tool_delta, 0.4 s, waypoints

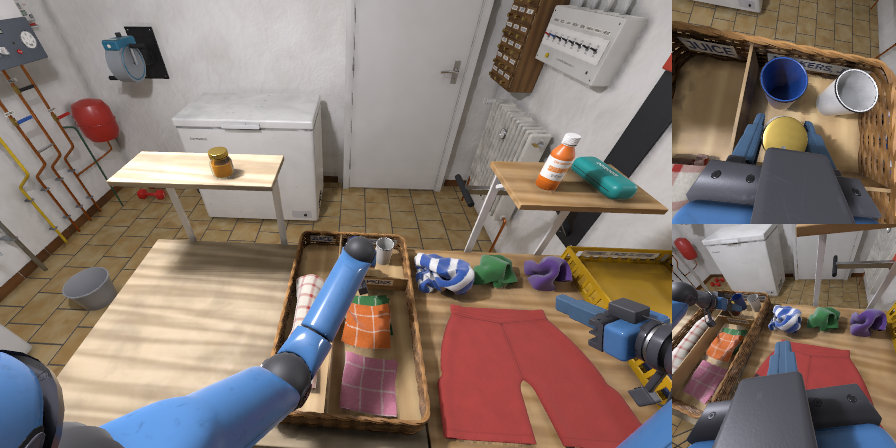R 430 475 312, -26 50 83, 95 0 30, 0. L 70 696 616, 6 81 58, 99 0 -10, 53. Base. Head 13 41. Camera 761, 0 66 75, 100 0 0

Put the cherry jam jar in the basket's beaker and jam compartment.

R500500500500500500503 L490500512500500500495 B500500500
